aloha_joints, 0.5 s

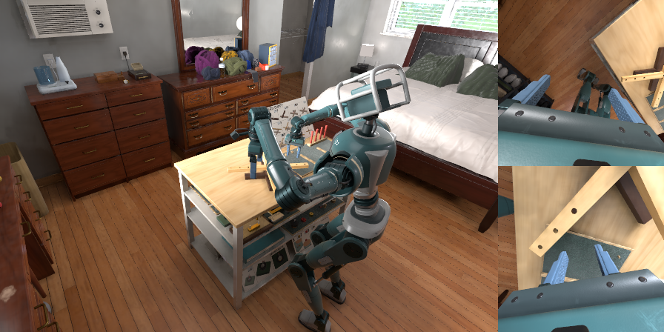R joints 94 49 -104 108 -92 78 -46, 441 -210 113, 1 0 -100, 97 24 1, 51. L joints 167 76 -132 112 -61 115 -121, 309 382 388, 0 0 -100, 39 -92 0, 110. Torso joints 378. Base. Camera -181 1126 978, 48 -68 -55, -81 -59 3
[2.922, 1.320, -2.305, 1.955, -1.069, 2.009, -2.110, 1.00, 1.636, 0.857, -1.821, 1.879, -1.599, 1.357, -0.798, 0.46, 0.378, 0.000, 0.000, 0.000]

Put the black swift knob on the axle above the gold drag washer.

[2.922, 1.319, -2.305, 1.954, -1.069, 2.009, -2.111, 1.00, 1.644, 1.251, -1.857, 2.011, -1.646, 1.362, -1.052, 0.46, 0.378, 0.000, 0.000, 0.000]
